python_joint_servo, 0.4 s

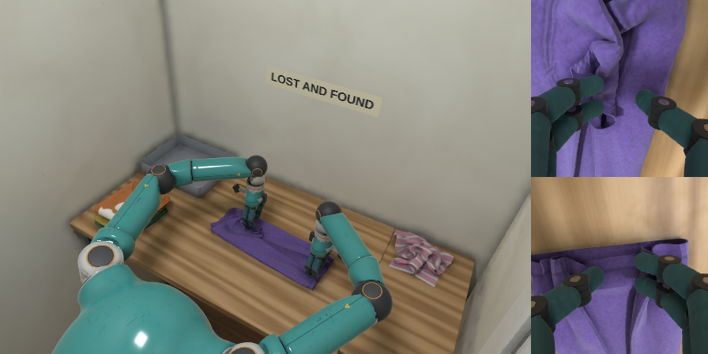R joints 120 57 -80 84 100 -90 -124, 581 -150 835, -4 0 -100, -100 4 4, 26, tips 0 -22 146, 12 21 147, -12 21 147. L joints 121 51 -77 72 -82 93 55, 619 134 850, -2 -1 -100, 99 12 -2, 27, tips 0 23 146, 12 -21 147, -12 -21 147. Torso joints 330. Base. Camera -226 -474 1885, 65 43 -63, 58 -81 4
right.servo_j([2.098, 1.001, -1.399, 1.469, 1.741, -1.565, -2.171])
right.gripper.move(0.026)
right.move_thumb(0.000, -0.022, 0.146)
right.move_index(0.012, 0.021, 0.147)
right.move_middle(-0.012, 0.021, 0.147)
left.servo_j([2.105, 0.885, -1.343, 1.252, -1.438, 1.617, 0.963])
left.gripper.move(0.027)
left.move_thumb(0.000, 0.023, 0.146)
left.move_index(0.012, -0.021, 0.147)
left.move_middle(-0.012, -0.021, 0.147)
torso.move(0.330)
base.move(0.000, 0.000, 0.000)

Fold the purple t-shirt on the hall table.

right.servo_j([2.135, 1.022, -1.374, 1.478, 1.750, -1.598, -2.111])
right.gripper.move(0.031)
right.move_thumb(0.000, -0.025, 0.146)
right.move_index(0.012, 0.024, 0.147)
right.move_middle(-0.012, 0.023, 0.147)
left.servo_j([2.144, 0.885, -1.325, 1.234, -1.430, 1.653, 0.876])
left.gripper.move(0.032)
left.move_thumb(0.000, 0.025, 0.146)
left.move_index(0.012, -0.023, 0.147)
left.move_middle(-0.012, -0.025, 0.147)
